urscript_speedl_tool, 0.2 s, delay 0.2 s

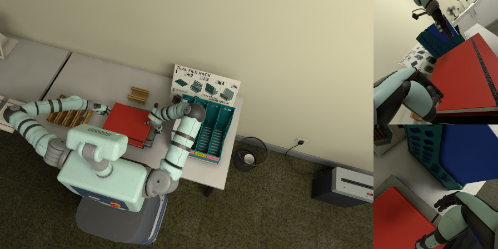R -139 1327 616, -66 72 22, 68 70 -24, 70, tips 13 -3 105, 18 80 105, 3 81 105. L -403 1358 707, 25 97 -1, -94 24 -24, 0, tips 18 -37 68, 14 -40 105, 6 -37 62. Base. Camera 1523, 5 90 43, 100 -5 0

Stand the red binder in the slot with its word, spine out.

speedl(in_tool([0.000, 0.000, 0.000, 0.00, 0.00, 0.00]), a=5) # right
rq_move(32) # right
set_thumb([0.000, 0.000, 0.000]) # right
set_index([0.000, 0.000, 0.000]) # right
set_middle([0.000, 0.000, 0.000]) # right
speedl(in_tool([-0.006, 0.015, 0.048, 0.00, 0.00, 0.00]), a=5) # left
rq_move(255) # left
set_thumb([0.000, 0.000, 0.000]) # left
set_index([0.000, 0.000, 0.000]) # left
set_middle([0.000, 0.000, 0.000]) # left
set_base([0.000, 0.000, 0.00])
